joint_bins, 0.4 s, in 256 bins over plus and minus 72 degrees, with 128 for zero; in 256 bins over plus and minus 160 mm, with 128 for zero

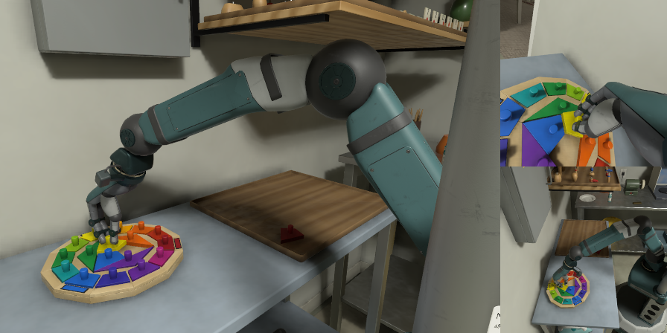R joints -53 28 84 36 6, 425 514 42, -11 -4 -99, 66 74 -10, 5, tips 15 34 125, 24 55 126, 7 53 125. Torso joints 395. Base. Camera -216 356 367, 94 -20 -28, -20 -98 1

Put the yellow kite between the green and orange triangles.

128 125 135 119 128 0 128 128 128 128 128 128 128 128 128 128 128 128 128
